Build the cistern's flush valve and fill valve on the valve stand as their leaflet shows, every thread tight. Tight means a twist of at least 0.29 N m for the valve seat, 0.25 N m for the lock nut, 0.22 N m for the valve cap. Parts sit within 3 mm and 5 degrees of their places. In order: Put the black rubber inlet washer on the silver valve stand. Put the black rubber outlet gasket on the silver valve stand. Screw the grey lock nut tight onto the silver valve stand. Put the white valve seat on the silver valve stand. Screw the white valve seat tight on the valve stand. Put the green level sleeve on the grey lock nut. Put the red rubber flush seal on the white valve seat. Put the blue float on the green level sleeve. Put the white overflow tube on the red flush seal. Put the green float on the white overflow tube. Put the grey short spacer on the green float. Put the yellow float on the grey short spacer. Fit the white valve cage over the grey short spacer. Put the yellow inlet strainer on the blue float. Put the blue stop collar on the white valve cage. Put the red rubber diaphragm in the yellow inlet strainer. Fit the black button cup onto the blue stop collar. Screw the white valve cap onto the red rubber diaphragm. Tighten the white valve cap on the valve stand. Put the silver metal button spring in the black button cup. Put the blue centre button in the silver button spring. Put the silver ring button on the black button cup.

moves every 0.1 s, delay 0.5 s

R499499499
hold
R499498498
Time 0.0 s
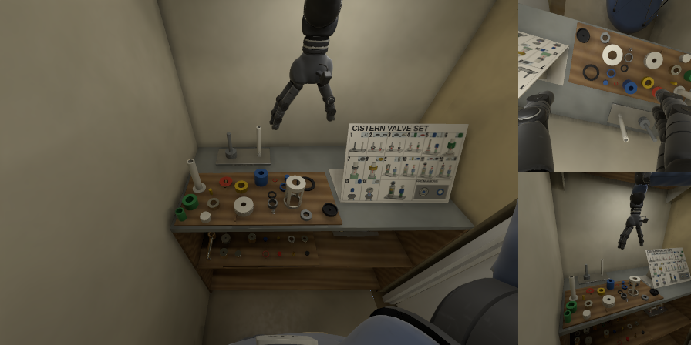C544 R537577384500600500402500481152t500408677i515590678m485590678e634484336

R499498498
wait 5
R499499498500499500500t500501500i500499500m500499500
R497502497500494500500t500509500i500491500m500491500e499495497
R495505497500489500500t500512500i500488500m500488500e495486493
R492507495501483500500t500511499i500489499m500489499e491479490
R491510494501479500500t500508499i500490499m500490499e490478490
R490512493500476500500t500506500i500489500m500489500e491487496
R490513494500474500500t500506500i500488500m500488500e494498503
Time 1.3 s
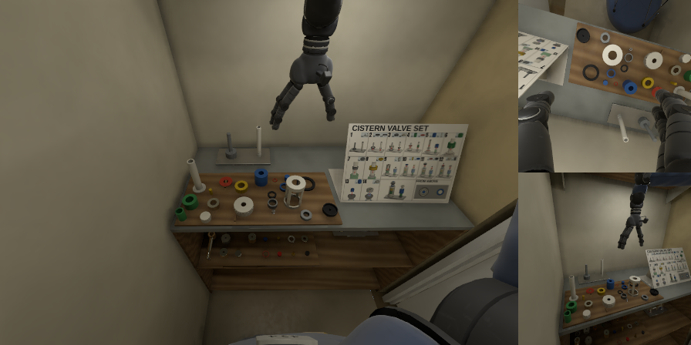C544 R537577384500600499402500480152t500408677i515590678m485590678e634484336

R489513495500473501500t500506500i500488500m500488500e495503506
R489513494500473501500t500507500i500488500m500488500e496503506
R489514493500473500500t500508500i500488500m500488500
R489513493501473500500t500509500i500488500m500488500
R488513494501473501500t500509500i500488497m500488497
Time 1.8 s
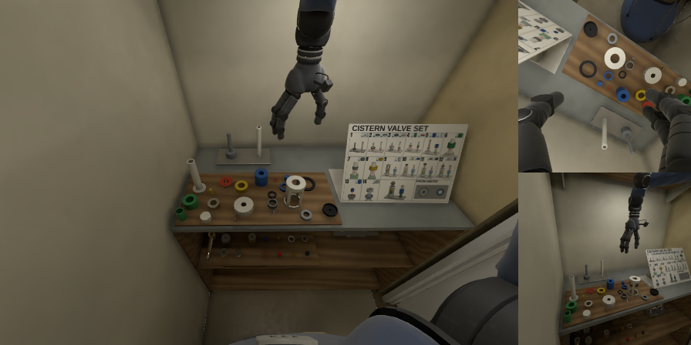C544 R533582382501600500413500450124t500424677i515571678m485571678e628474333

R489513494500473501500t500509500i500488491m500488491e494503506
R490513494500474500500t500510500i500487485m500487485
R489513494500474500500t500510500i500488486m500488486
R490514493500473500500t500511495i500490491m500490491
R490514493500473500500t500512489i500497497m500497497e493503507
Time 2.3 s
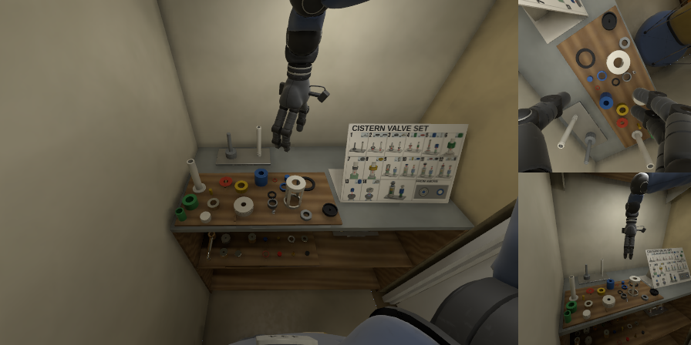C544 R528590379501600500449500414094t500436677i515553678m485553678e624475336

R489513493500474501500t500512484i500497499m500497499e493502506
R489513493500474501500t500512487
R490514493501473500500t500508495e495510511
R492514493501473500500t500501504i500495498m500495498e500520515
R494513495500476500500t500494504i500499500m500499500e503519513
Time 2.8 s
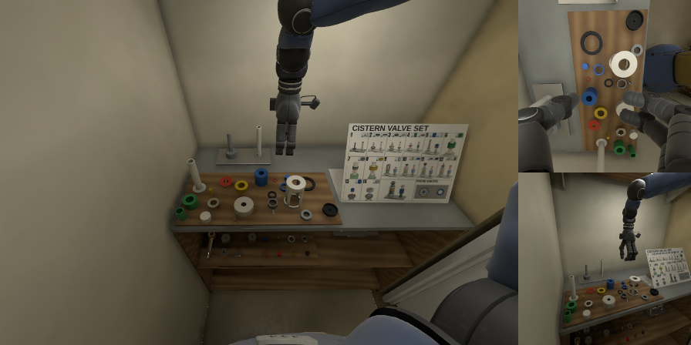C544 R522598377501600500497500400058t500451676i515532661m485532661e619476340

R495511496500479501500t500500497
R496508497500485500500t500503495i500502501m500502501
R497504497500491500500
R498501498500496500500t500503499
hold
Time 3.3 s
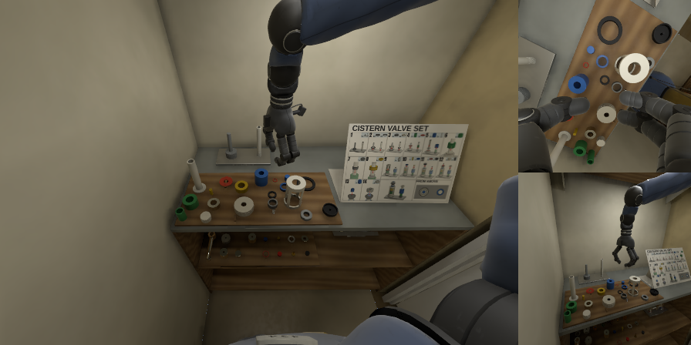C544 R517606374500600500545500411039t500467661i515529660m485529660e615479345

hold
hold
hold
R498498498
hold
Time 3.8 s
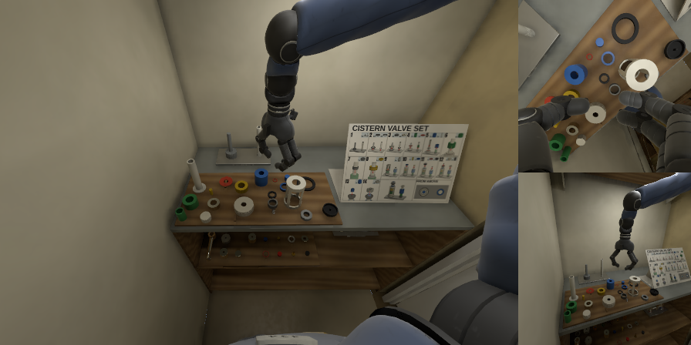C544 R516610373500600500566500425039t500468659i515529660m485529660e614482348

hold
hold
R498498499
R496498499500499500500 B500500497
R492499499 B500500494
R489499500500498500500 B499500492
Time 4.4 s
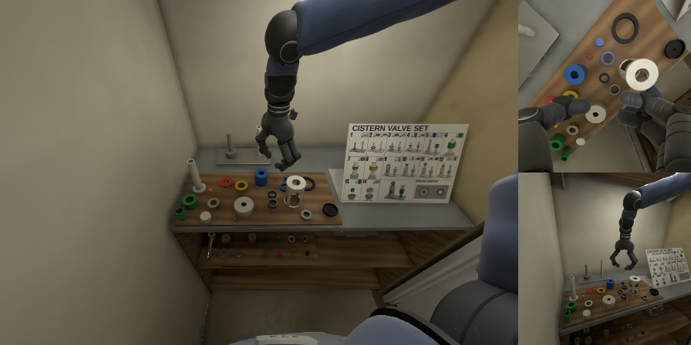C544 R516610373500600500566500424037t500469659i515529660m485529660e614482348

R486499500500497500500 B499499489
R483498500501497500500 B499499486
R481498500501497500500 B499499484
R478499500500497500500e481498507 B499500482
R476499500500496500500e479498507 B499500480
R474499500500496500500e479499508 B499499478
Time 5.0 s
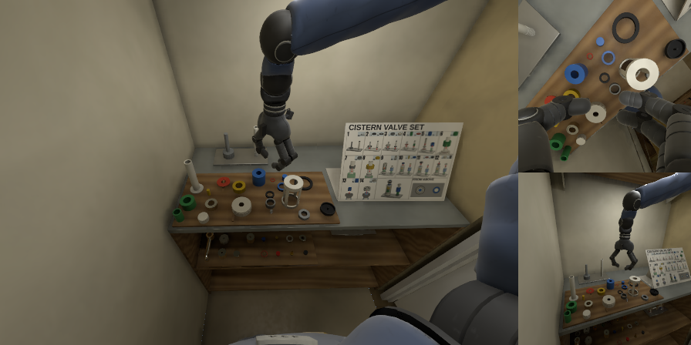C544 R512610373500600500567500426037t500469659i515529660m485529660e611482349

R473499499500495500500e478500508 B498499478
R473499499500495501500e477500508 B498499477
R473498498500496501500 B499499477
R473498497501496500500 B499499477
R473500498501495500500 B498499477
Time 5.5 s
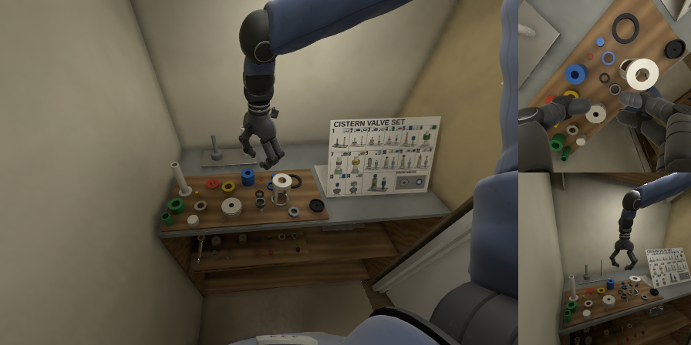C544 R502610374500600500572500430037t500469659i515529660m485529660e600480353

R474499497500495500500 B498499478
R476498496500496501500 B499499479
R477498497500497501500 B499499480
R480499497500497500500e482500502 B499500483
R482499496500497500500e483499501 B499500485
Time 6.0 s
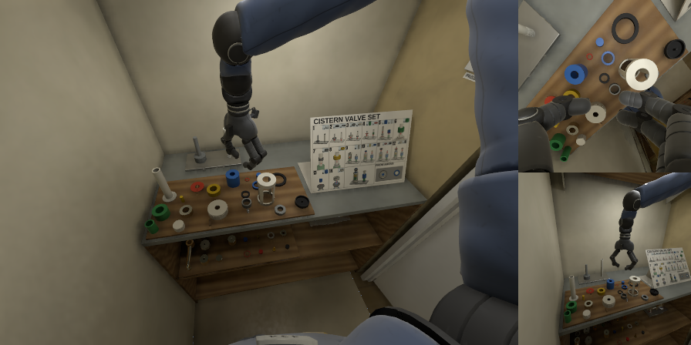C544 R487611374500600500577500437037t500469659i515529660m485529660e586479357

R484499496500497500500 B499500487
R488499498 B499499490
R492499498500499500500 B499499493
R496499498 B500500496
hold
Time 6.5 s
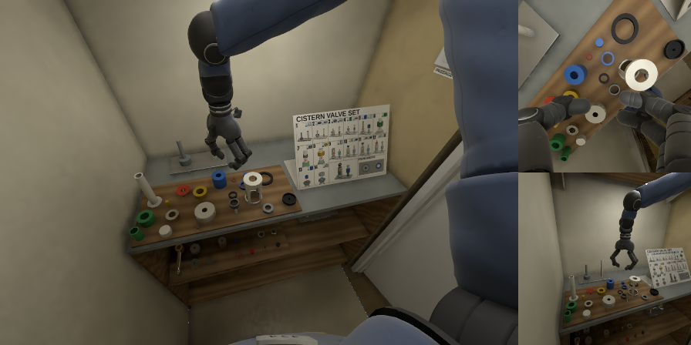C544 R476610373500600500582500442037t500469659i515529660m485529660e575479359

R498499499
hold
hold
hold
hold
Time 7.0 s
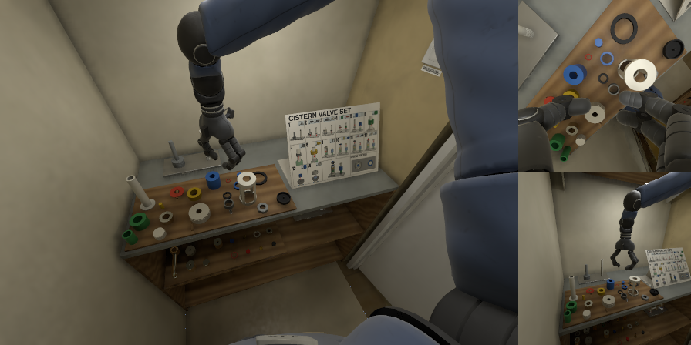C544 R471610372500600500583500444037t500469659i515529660m485529660e571478359

R499500499e499501503
Re498499505
Re498497506
Re498496507
Re497495508
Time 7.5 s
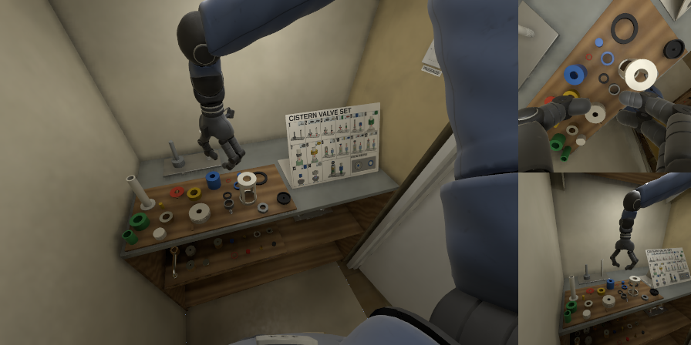C544 R471610372500600500583500444037t500469659i515529660m485529660e571478359

Re497494508
Re497495509
Re497494509
Re496494508
Re496494508
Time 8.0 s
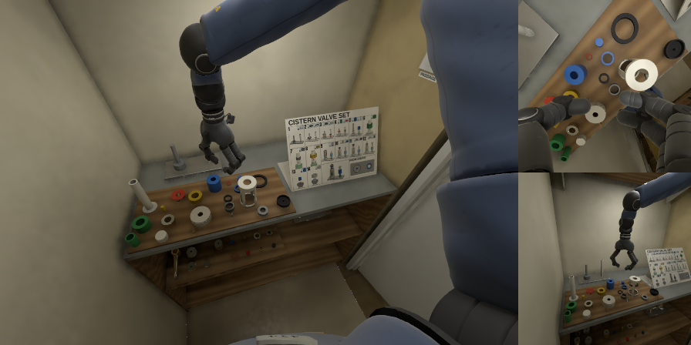C544 R471616372500600500583500444037t500469659i515529660m485529660e570482361

Re497495507
Re498496506
R499499498e498498505
Re499498504
R499497499
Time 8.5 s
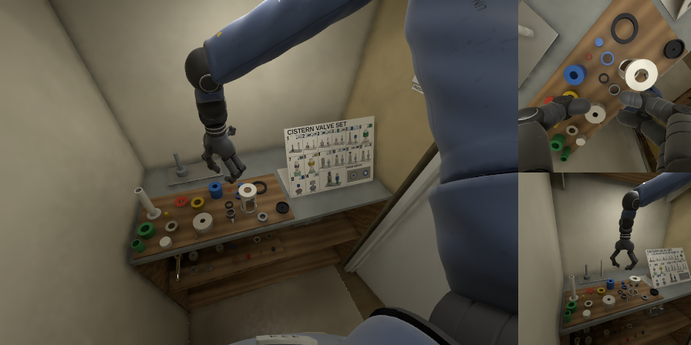C544 R471627372500600499583499444037t500469659i515529660m485529660e567488365

hold
hold
hold
R499491499498494499500
R499485499497487498500
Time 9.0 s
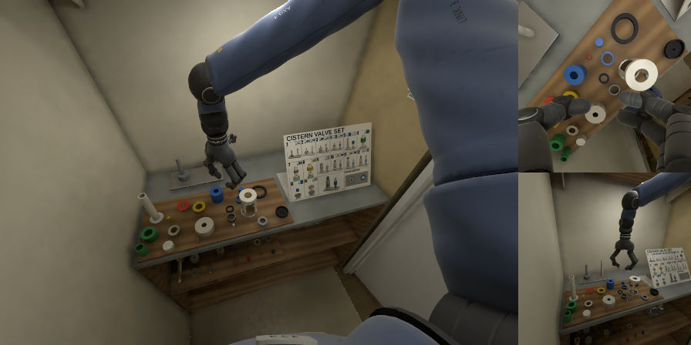C544 R471634372500600500583500444037t500469659i515529660m485529660e566492367

R498485501496482497500
R497491502494478497500
R496505504493475496500e476498501
R496518506493473496500e468505504
R495528507493472496500e461511505
R495533506493472496500e458515505
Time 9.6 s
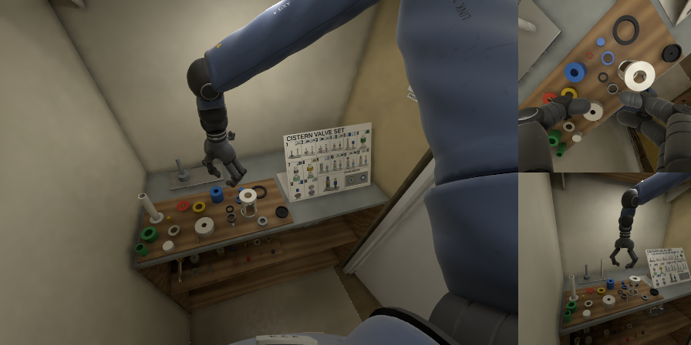C544 R471630372501600497588497452037t500469659i515529660m485529660e565490366

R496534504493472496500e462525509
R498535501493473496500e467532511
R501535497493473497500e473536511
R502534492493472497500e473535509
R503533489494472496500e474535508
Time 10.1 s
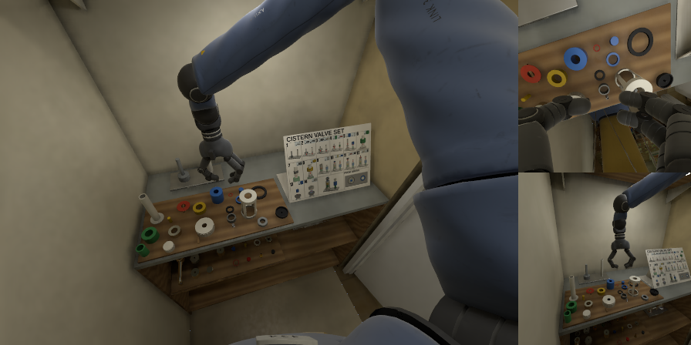C544 R470636375511599488599488497037t500469659i515529660m485529660e552491366

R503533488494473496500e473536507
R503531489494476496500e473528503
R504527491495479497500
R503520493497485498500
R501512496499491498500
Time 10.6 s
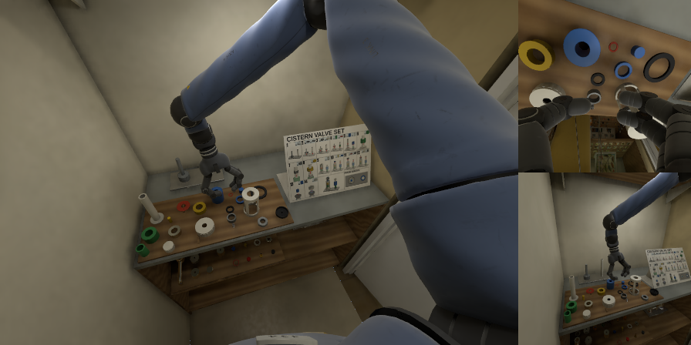C544 R470655375525595483586486548037t500469659i515529660m485529660e535505371

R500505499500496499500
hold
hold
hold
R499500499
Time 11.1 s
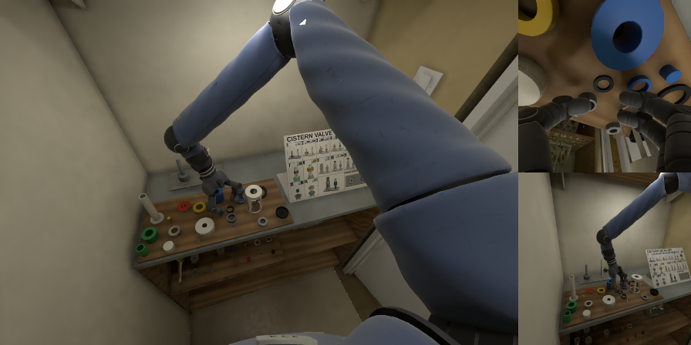C544 R473671370537592486559489580037t500469659i515529660m485529660e523518372

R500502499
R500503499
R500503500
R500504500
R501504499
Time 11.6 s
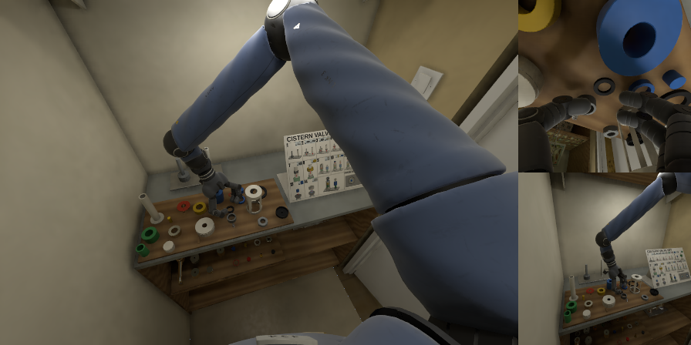C544 R473673370538592487556488582037t500469659i515529660m485529660e520518372

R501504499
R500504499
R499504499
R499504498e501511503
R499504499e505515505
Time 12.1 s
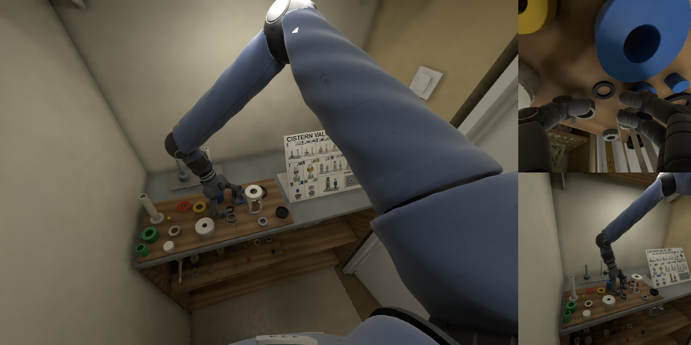C544 R473675371538592487556488582037t500469659i515529660m485529660e520520372

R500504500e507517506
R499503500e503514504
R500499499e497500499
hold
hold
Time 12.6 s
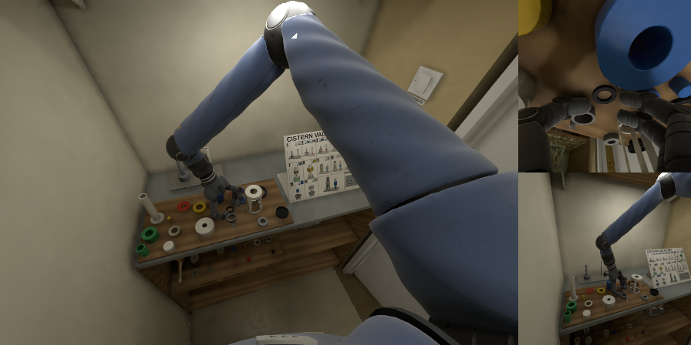C544 R474678370538591487556488582037t500469659i515529660m485529660e520523373

hold
hold
hold
Rt500505500i500494500m500495500
Rt500510500i500495500
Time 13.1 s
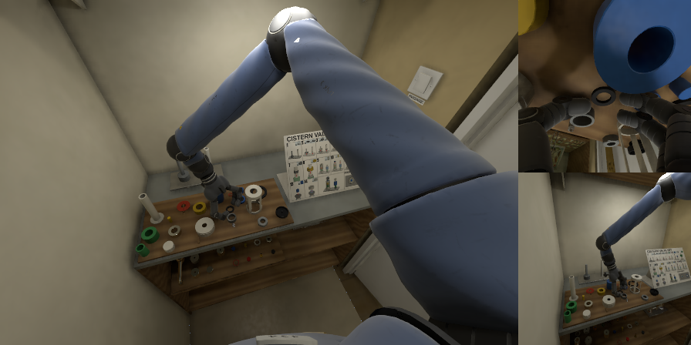C544 R474678371538592487556488582037t500469658i515529660m485529660e522525374

Rt500504500i500495500m500495500
Rt500502500i500495500m500495500
Rt500496500i500499500m500495500
Rt500499499m500500499
Rt500501498i500499499m500500499
hold
Rt500503499i500497499m500498499
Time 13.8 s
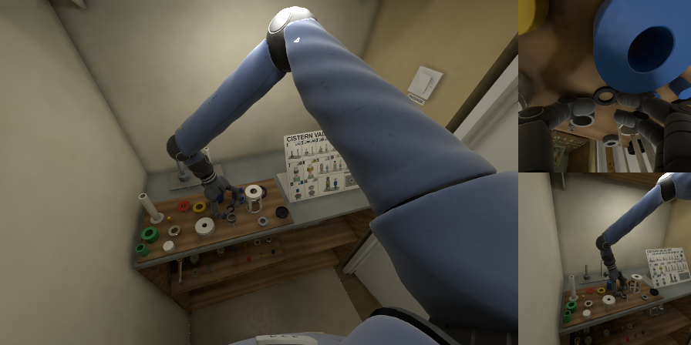C544 R474678371538592487556488582027t500475659i515525660m485524660e522525374

hold
Rt500503499i500496499
Rt500504499m500498500
Rt500503499m500500501
Rt500502500i500497500
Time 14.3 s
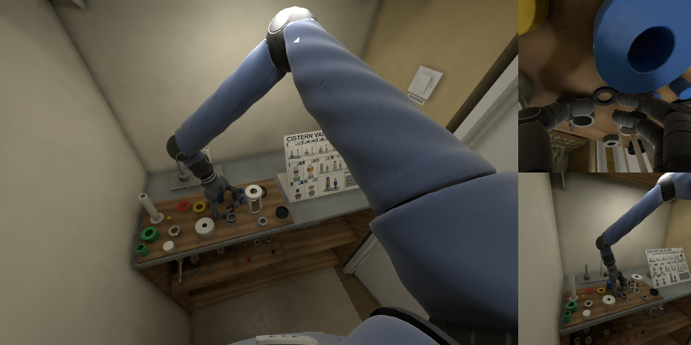C544 R474678371538592487556488582026t500474658i515525660m485522659e522525374

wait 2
Rt500502499
Rt500503499i500496499
Rt500503498m500499499
Rt500504498i500495498
Rm500498499
hold
R499499499t500505498i500494498
R499496499m500499500
R499493499
R499487500500506500500t500503499i500495499m500501501
R499482501500512500500t500502499i500496499
R497478506500518500500
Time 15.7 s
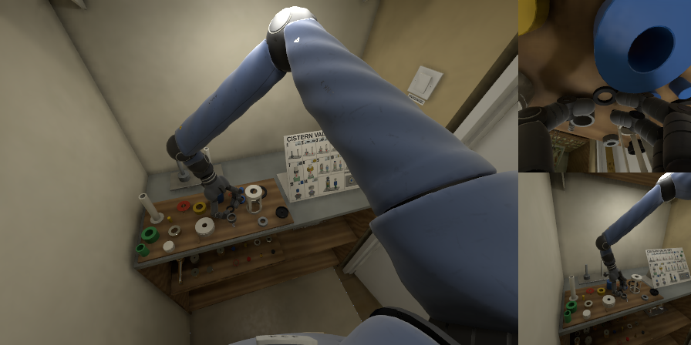C544 R474678371538592487556488582024t500475658i515524660m485519659e522525374

R493475510499522500500m500501500
R490475516499526500500
R487476520500527500500t500503499i500495498
R485477524500528499500m500499500
R485476526499528499500t500504498
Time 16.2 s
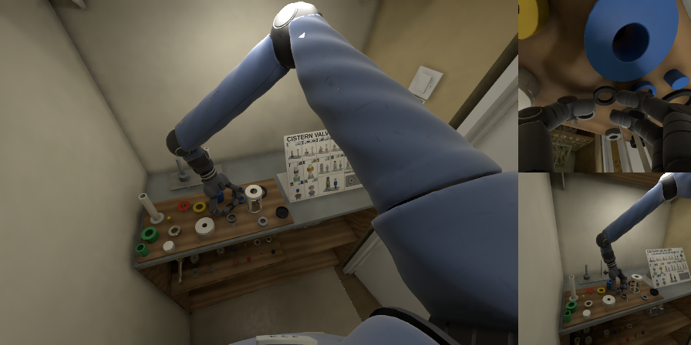C544 R474673371537592484563488577024t500475659i515525661m485518659e525523374

R485477526499528500500i500494498
R486478526500528500500t500505497i500493497m500499499e511501502
R485478525500527500500t500505498e507495500
R485477525500528500500m500498499e511498501
R485476524501528500500e516505503
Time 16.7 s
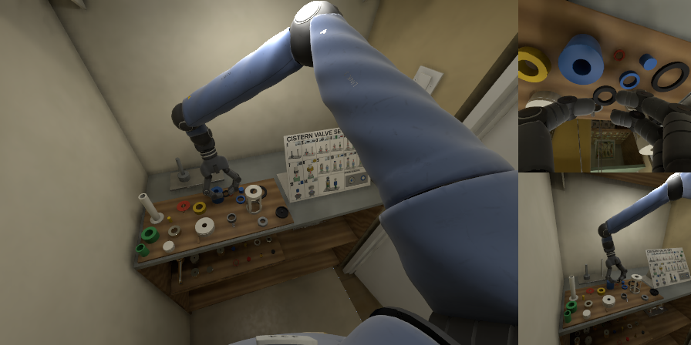C544 R468661380526592469590488541024t500475659i515525661m485519659e535523376

R486476524501528500500
R485476524500527501500
R485477524500527501500
R485478524500528501500
R486478524500528500500
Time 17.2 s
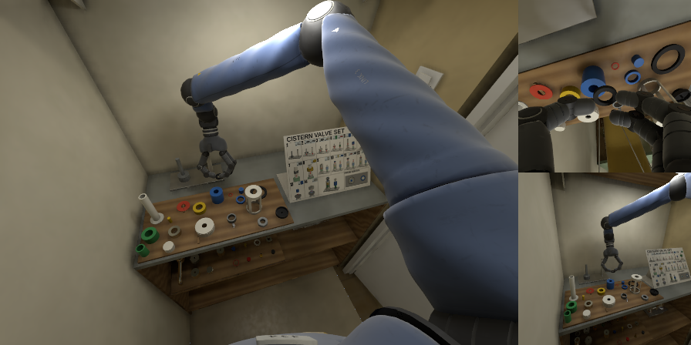C544 R459649394507591460599488491023t500476659i515525661m485518658e541523377

R486478525500528500500
R485478523500528501500
R485477523501528501500
R485478523501528500500
R485482521500528500500
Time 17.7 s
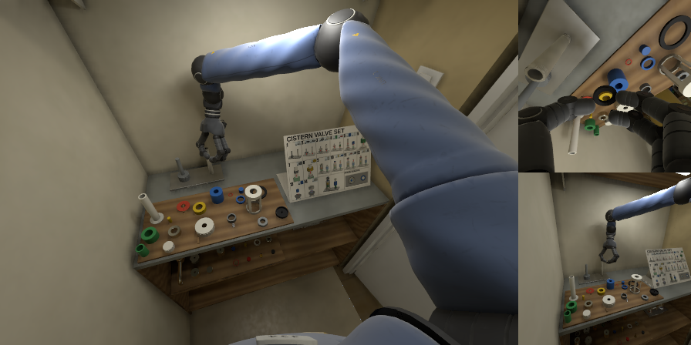C544 R451637408486591462581488443022t500476659i515525661m485517658e551527379

R486488518500528501500
R490498514501528501500
R493508509501527500500
R495517503501525500500
R498520499501522501500
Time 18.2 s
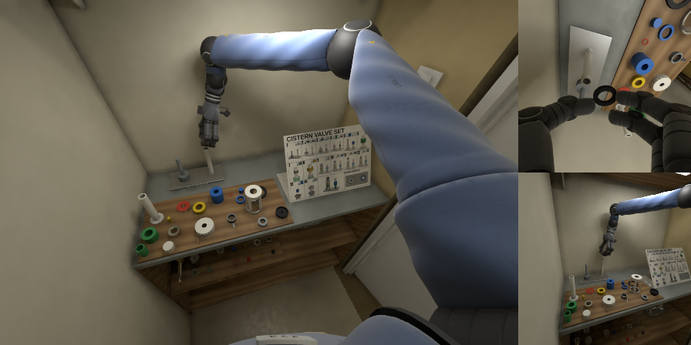C544 R443626422470591473542488410022t500476659i515525661m485516658e559531380

R499518498500516501500e514519501
R500512499500510501500
R499505499501505500500m500501500
Rt500503499i500494498m500502501
R499498498500500500500t500502499
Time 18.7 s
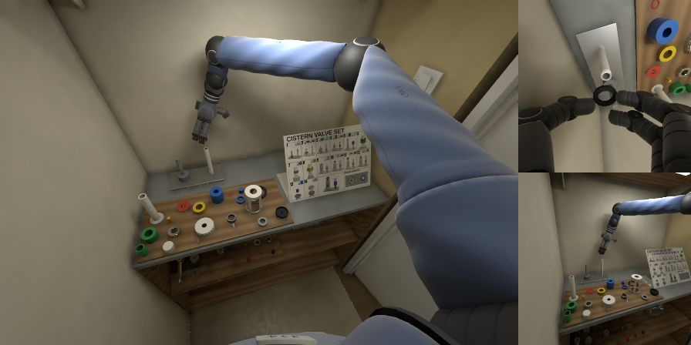C544 R439627430461592491494488401022t500476659i515525661m485516658e566540381

Ri500495498
R500499498
R500501497499500495500
R501502496498500491500
R499501495497499489500t500503499i500495498
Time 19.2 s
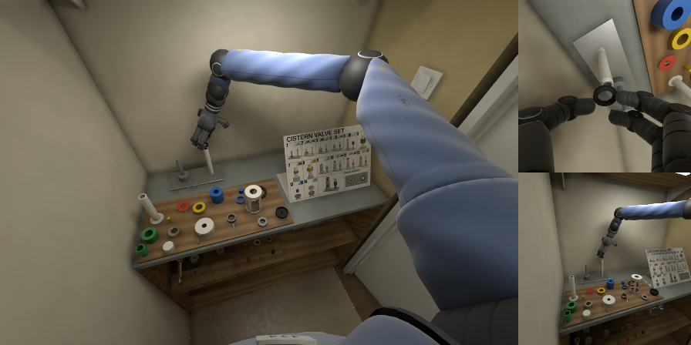C544 R439633430459591499476488404023t500476659i515525661m485517658e571546381

R500502496498500491500
R500503497
R501504498500500498500
R501503499
R499503499
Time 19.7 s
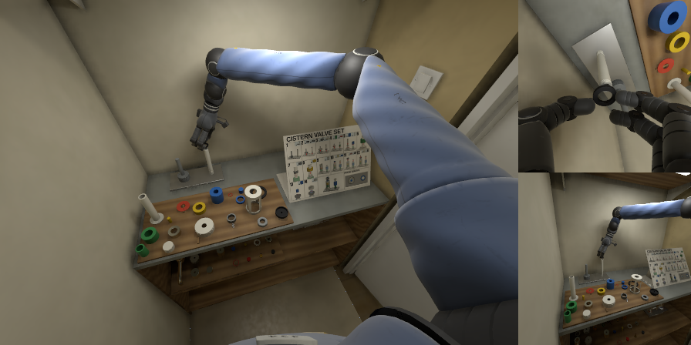C544 R439634429465593497476488404023t500475659i515524661m485518659e566544381

R498504498
R498504498
R499504499
R500502499
hold
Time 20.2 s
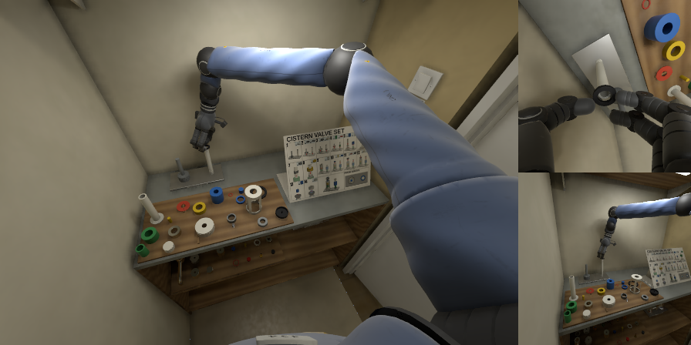C544 R440636429472596495475488404023t500475659i515524661m485518659e559542381

hold
hold
R499508498501500504500
R500518498502500507500
R502527499503500510500t500503498
